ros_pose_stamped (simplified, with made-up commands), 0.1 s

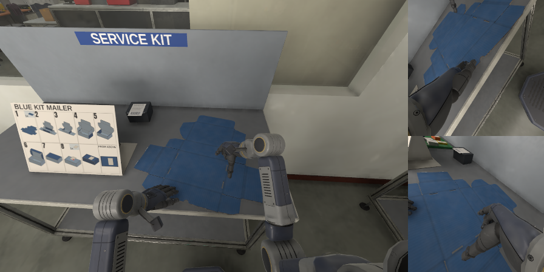R 495 -98 933, -11 26 -96, 95 32 -2, 72, tips 15 -12 123, 15 105 124, 6 44 74, -10 41 66, -22 39 60. L 337 151 860, -16 9 -98, -84 51 18, 30, tips 55 -104 74, 26 -143 97, 5 -154 102, -17 -145 97, -40 -124 85. Base. Camera 112 -4 1475, 71 -3 -71, -5 -100 0
right_pose: {position: {x: 0.4951, y: -0.0984, z: 0.9326}, orientation: {x: -0.581, y: -0.802, z: -0.073, w: 0.122}}
right_gripper: {position: 0.0716}
right_thumb: {thumb_x: 0.0151, thumb_y: -0.0121, thumb_z: 0.1230}
right_index: {index_x: 0.0153, index_y: 0.1054, index_z: 0.1238}
right_middle: {middle_x: 0.0061, middle_y: 0.0436, middle_z: 0.0743}
right_ring: {ring_x: -0.0098, ring_y: 0.0406, ring_z: 0.0663}
right_little: {little_x: -0.0216, little_y: 0.0395, little_z: 0.0600}
left_pose: {position: {x: 0.3370, y: 0.1506, z: 0.8602}, orientation: {x: 0.489, y: -0.868, z: -0.079, w: 0.046}}
left_gripper: {position: 0.0298}
left_thumb: {thumb_x: 0.0551, thumb_y: -0.1037, thumb_z: 0.0744}
left_index: {index_x: 0.0263, index_y: -0.1433, index_z: 0.0965}
left_middle: {middle_x: 0.0048, middle_y: -0.1537, middle_z: 0.1017}
left_ring: {ring_x: -0.0173, ring_y: -0.1450, ring_z: 0.0972}
left_little: {little_x: -0.0398, little_y: -0.1237, little_z: 0.0845}
base: {forward: 0.0000, left: 0.0000, turn_left: 0.000}

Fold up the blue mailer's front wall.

right_pose: {position: {x: 0.4950, y: -0.0991, z: 0.9340}, orientation: {x: -0.587, y: -0.795, z: -0.079, w: 0.131}}
right_gripper: {position: 0.0715}
right_thumb: {thumb_x: 0.0144, thumb_y: -0.0121, thumb_z: 0.1229}
right_index: {index_x: 0.0151, index_y: 0.1061, index_z: 0.1234}
right_middle: {middle_x: 0.0061, middle_y: 0.0433, middle_z: 0.0750}
right_ring: {ring_x: -0.0098, ring_y: 0.0406, ring_z: 0.0664}
right_little: {little_x: -0.0215, little_y: 0.0395, little_z: 0.0601}
left_pose: {position: {x: 0.3375, y: 0.1507, z: 0.8588}, orientation: {x: 0.491, y: -0.865, z: -0.090, w: 0.055}}
left_gripper: {position: 0.0281}
left_thumb: {thumb_x: 0.0553, thumb_y: -0.1038, thumb_z: 0.0740}
left_index: {index_x: 0.0262, index_y: -0.1433, index_z: 0.0965}
left_middle: {middle_x: 0.0025, middle_y: -0.1506, middle_z: 0.1049}
left_ring: {ring_x: -0.0176, ring_y: -0.1443, ring_z: 0.0976}
left_little: {little_x: -0.0400, little_y: -0.1248, little_z: 0.0837}
base: {forward: -0.0001, left: 0.0002, turn_left: 0.000}
